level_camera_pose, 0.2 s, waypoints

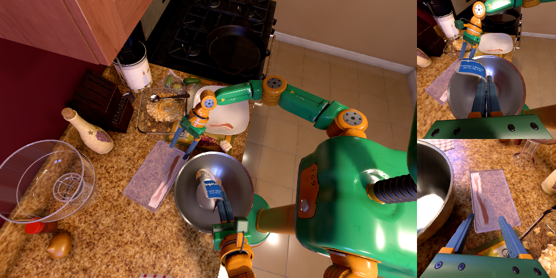R -52 689 251, -41 77 -49, -76 1 65, 58. L 83 553 68, -8 61 79, 99 -1 10, 2. Camera 757, 8 91 40, 100 -8 0
R487672313459577451424501565058 L521638267492561579599499510002

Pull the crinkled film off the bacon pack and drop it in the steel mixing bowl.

L521654267492567574599499511000
